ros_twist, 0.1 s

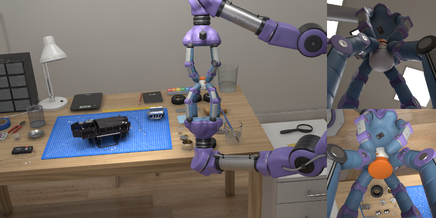R 718 54 453, -11 27 -96, 94 -30 -19, 31, tips 0 -26 178, 23 5 178, -6 25 178, -27 -5 179. L 712 64 420, 13 -31 94, 83 -48 -28, 28, tips 0 25 178, 25 6 179, 7 -22 178, -23 -7 177. Camera 103 1383 1010, 46 -78 -42, -87 -48 -6

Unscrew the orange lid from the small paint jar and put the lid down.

right_twist: {linear: {x: -0.001, y: -0.002, z: -0.003}, angular: {x: 0.06, y: -0.18, z: 0.58}}
right_gripper: {position: 0.017}
right_thumb: {thumb_x: 0.000, thumb_y: 0.000, thumb_z: 0.000}
right_index: {index_x: 0.000, index_y: 0.000, index_z: 0.000}
right_middle: {middle_x: 0.013, middle_y: 0.007, middle_z: -0.011}
right_ring: {ring_x: 0.000, ring_y: 0.000, ring_z: 0.000}
left_twist: {linear: {x: -0.003, y: -0.003, z: -0.001}, angular: {x: 0.00, y: 0.00, z: 0.00}}
left_gripper: {position: 0.013}
left_thumb: {thumb_x: 0.000, thumb_y: 0.000, thumb_z: 0.000}
left_index: {index_x: 0.000, index_y: 0.000, index_z: 0.000}
left_middle: {middle_x: 0.000, middle_y: 0.000, middle_z: 0.000}
left_ring: {ring_x: 0.000, ring_y: 0.000, ring_z: 0.000}
